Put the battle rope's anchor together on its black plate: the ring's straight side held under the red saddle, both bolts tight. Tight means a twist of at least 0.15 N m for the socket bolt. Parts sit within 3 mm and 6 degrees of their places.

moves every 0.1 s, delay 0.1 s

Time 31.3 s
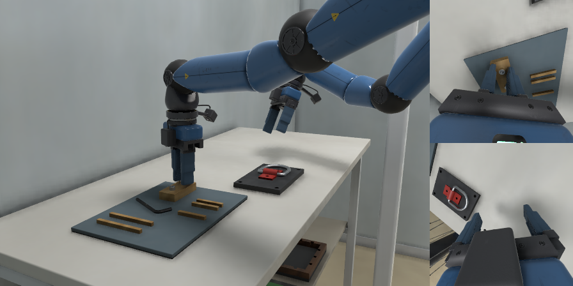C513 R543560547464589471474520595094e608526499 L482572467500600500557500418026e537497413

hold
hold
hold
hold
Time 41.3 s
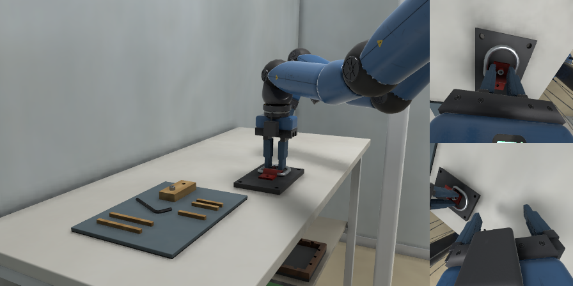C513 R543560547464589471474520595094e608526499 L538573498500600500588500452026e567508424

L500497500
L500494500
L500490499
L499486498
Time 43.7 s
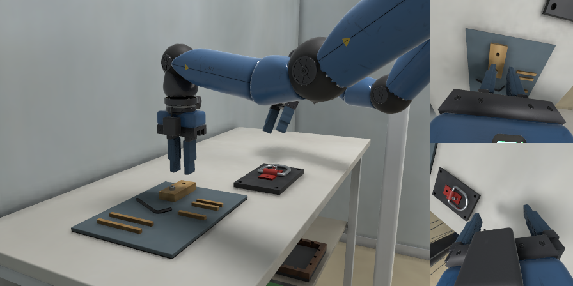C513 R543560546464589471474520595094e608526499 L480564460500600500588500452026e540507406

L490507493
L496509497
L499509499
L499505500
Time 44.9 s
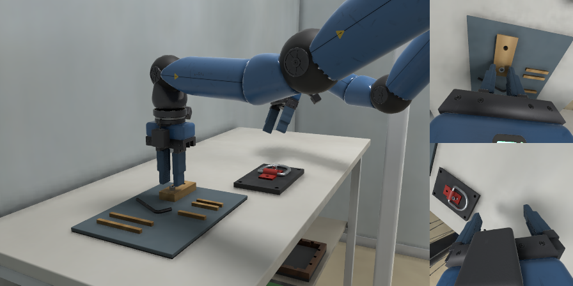C513 R543560547464589471474520595094e608526499 L476570457500600500588500452029e537504405

L501505499500500500492
L500504500
hold
hold
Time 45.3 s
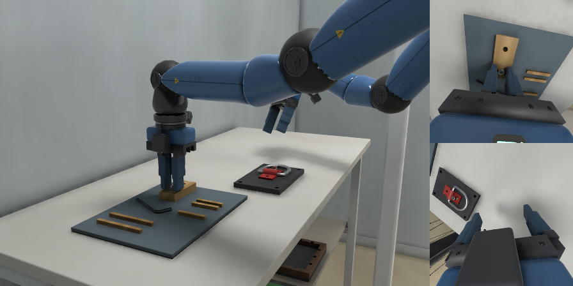C513 R543560547464589471474520595094e608526499 L476573457500600500588500452021e536504406

L500500500
L500500500500500500479
hold
hold
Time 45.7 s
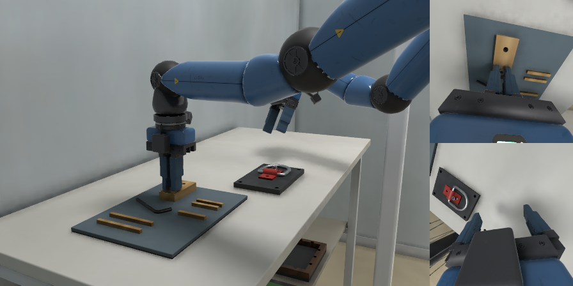C513 R543560547464589471474520595094e608526499 L476573457500600500588500452011e536504406

hold
hold
hold
L501498500
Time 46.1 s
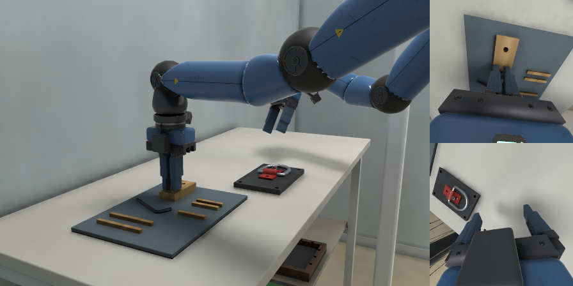C513 R543560547464589471474520595094e608526499 L476573457500600500588500452011e536504406

L501496500
L501495500
L501495500
L501494500
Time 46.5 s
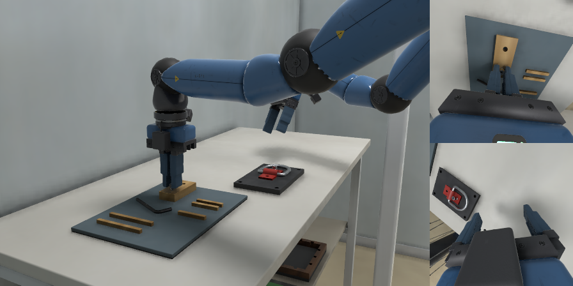C513 R543560547464589471474520595094e608526499 L477571457500600500588500452011e537504405

L501493499
L501493499
L501493500
L501491500
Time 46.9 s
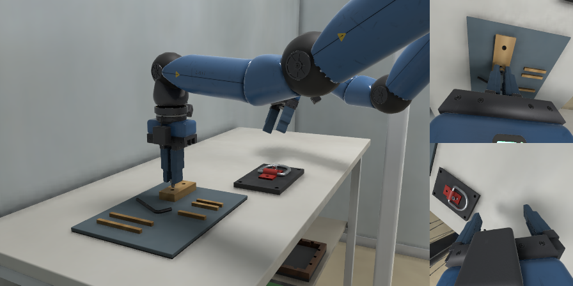C513 R543560547464589471474520595094e608526499 L477568457500600500588500452011e537505405

L502488500
L508490503
L515493507
L521498510
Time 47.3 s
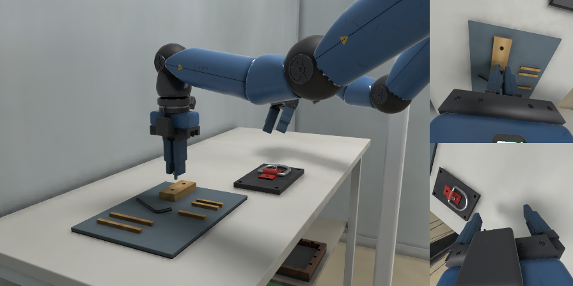C513 R543560546464589471474520595094e608526499 L479564458500600500588500452011e538507405

L525500513
L526501514
L526501514
L526500514
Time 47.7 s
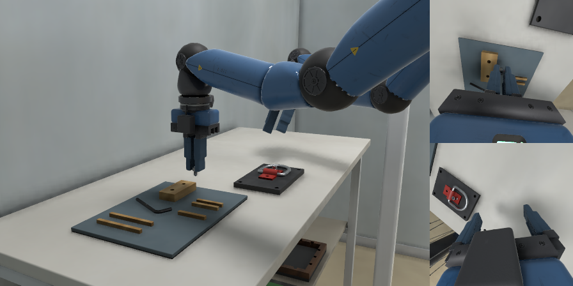C513 R543560547464589471474520595094e608526499 L490564464500600500588500452011e545511407

L527499514
L527499514
L527500513
L528499515
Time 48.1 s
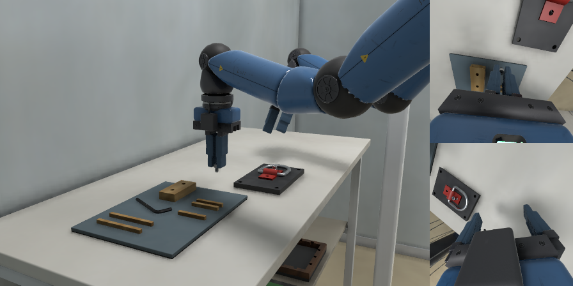C513 R543560547464589471474520595094e608526499 L502564471500600500588500452011e551514409

L529498516
L529499515
L528501514
L527501514
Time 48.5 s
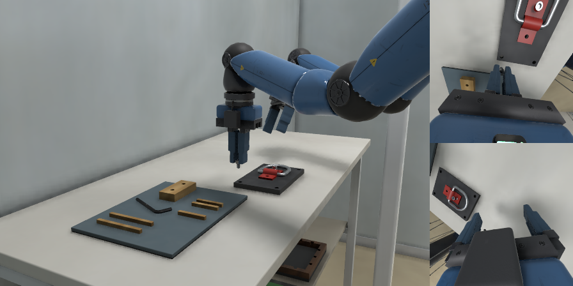C513 R543560547464589471474520595094e608526499 L516564478500600500588500452011e559517412

L527501514
L526501513
L524501512
L520503511
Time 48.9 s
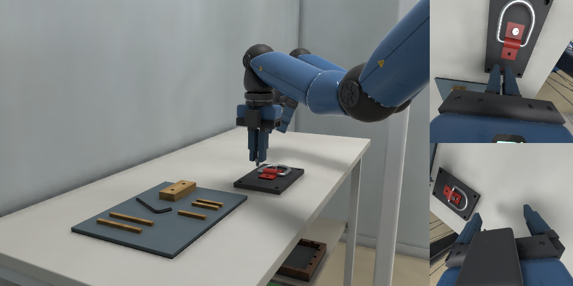C513 R543560547464589471474520595094e608526499 L528565484500600500588500452011e564517414

L516507509
L508510505
L503511501
L500508500501500500500
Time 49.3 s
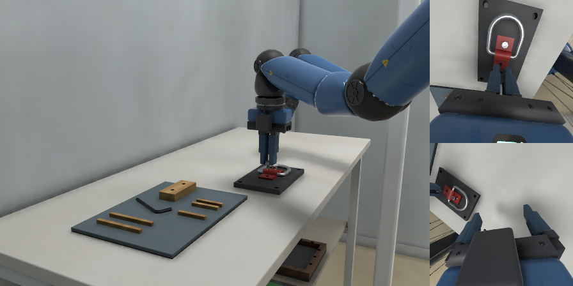C513 R543560547464589471474520595094e608526499 L532569487500600500588500452011e566517415

L500504499
L500502499
hold
hold
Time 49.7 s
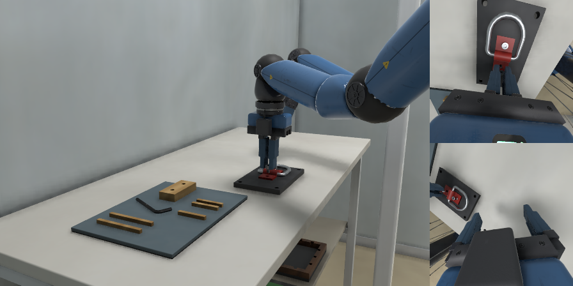C513 R543560546464589471474520595094e608526499 L532570487500600500588500452011e566517415

hold
L500500500
L500501500
L499502500
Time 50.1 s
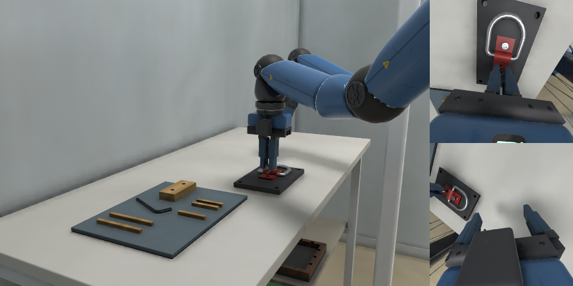C513 R543560547464589471474520595094e608526499 L532570487500600500588500452011e566517415

hold
L500501501
L500502501
hold
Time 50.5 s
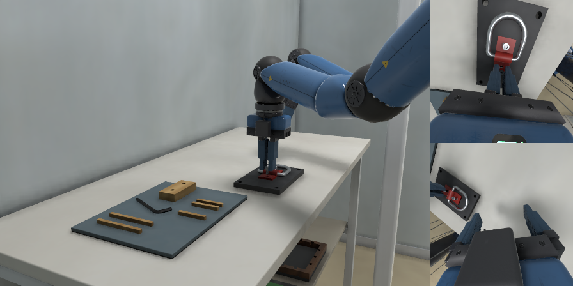C513 R543560547464589471474520595094e608526499 L532571487500600500588500452011e566517415

L500501500
hold
L500501500
hold
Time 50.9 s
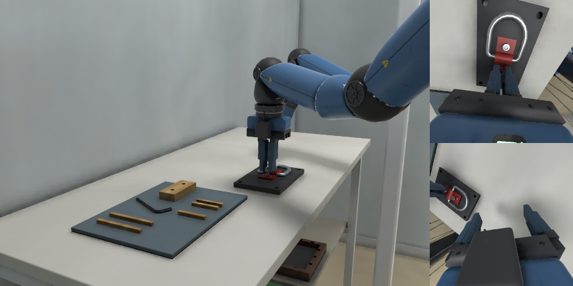C513 R543560547464589471474520595094e608526499 L532572487500600500588500452011e566517415

hold
hold
hold
L500501500
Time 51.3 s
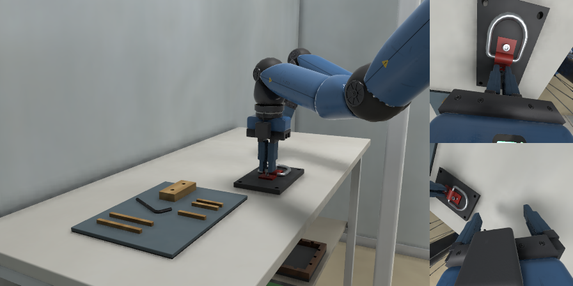C513 R543560547464589471474520595094e608526499 L532572487500600500588500452011e566517415

hold
L500501500
L500501500
L500501500
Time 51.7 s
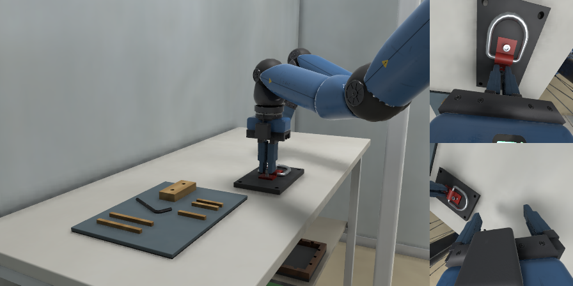C513 R543560547464589471474520595094e608526499 L532573487500600500588500452011e566517415

L500501500
L500501500
L501501500
hold
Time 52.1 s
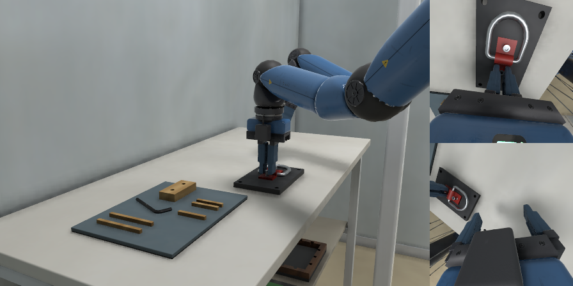C513 R543560546464589471474520595094e608526499 L532573487500600500588500452011e566517415

L501501500
hold
hold
L501501500500500500515
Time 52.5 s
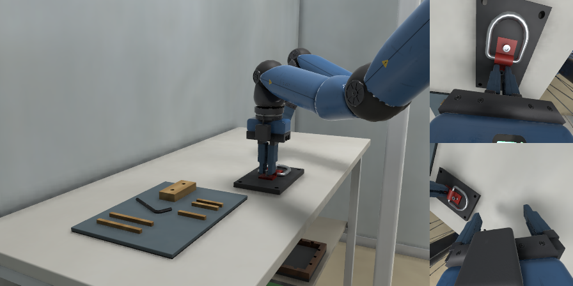C513 R543560546464589471474520595094e608526499 L532573487500600500588500452011e566517415

L501501500500500500514
hold
hold
hold
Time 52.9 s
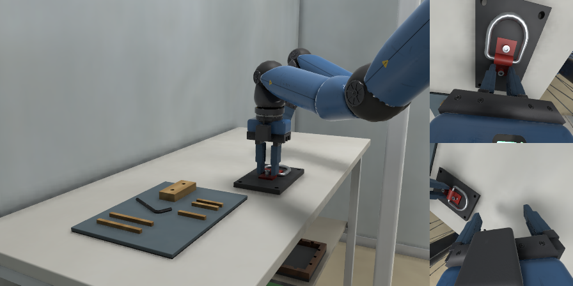C513 R543560547464589471474520595094e608526499 L532574488500600500588500452025e566517415

hold
hold
hold
L500496499
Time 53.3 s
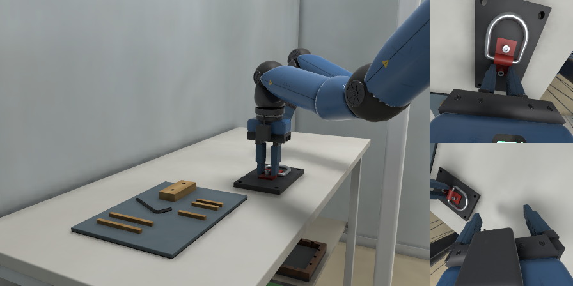C513 R543560547464589471474520595094e608526499 L532574488500600500588500452025e566517415

L500492499
L500487500
L499482500
L494480497500504500500
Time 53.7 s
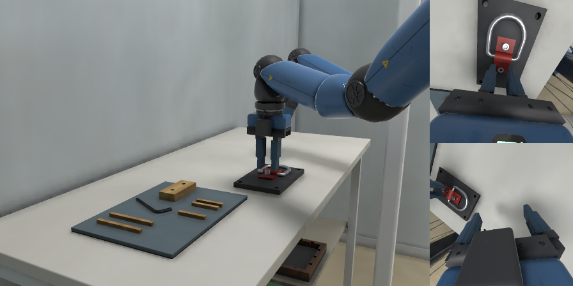C513 R543560547464589471474520595094e608526499 L532569487500600500588500452025e566517415

L489482492500510500500
L484488489500515500500
L480495488500517500500
L479499486499518500500
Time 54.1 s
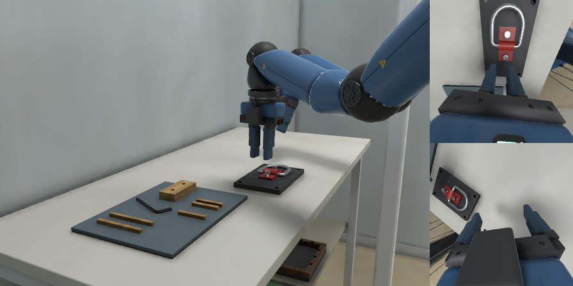C513 R543560547464589471474520595094e608526499 L525563483500600501576500435025e563517414

L480500486499518500500
L480500486500518500500
L479499486500519500500
L478500486500519500500
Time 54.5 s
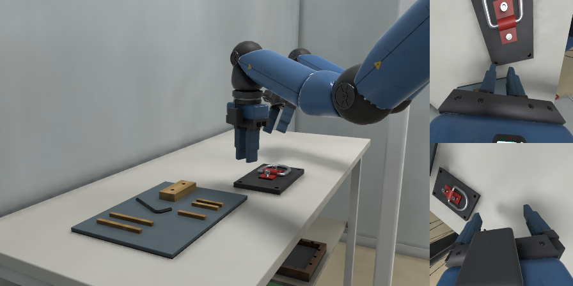C513 R543560547464589471474520595094e608526499 L517563477500600500557500418025e559517411

L478501486500518500500
L478501487500518500500
L478501487500518500500
L478500486500518500500
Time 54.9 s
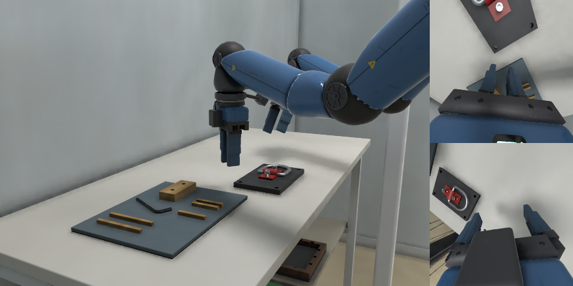C513 R543560547464589471474520595094e608526499 L506563471501600500528500404025e554517408

L479500485500518500500
L479500486500519500500
L478499487500519501500
L478499487500518501500
